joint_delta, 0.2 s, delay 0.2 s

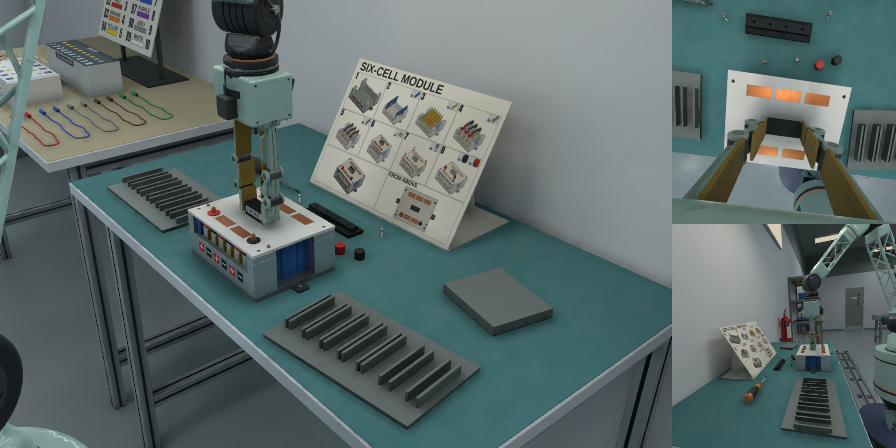R joints 64 21 116 0 42 24, 302 -566 122, 0 0 -100, -100 -3 0, 59. Torso joints 10. Camera -680 3 668, 71 -53 -46, -60 -80 0

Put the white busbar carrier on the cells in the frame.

R500500500500500500515
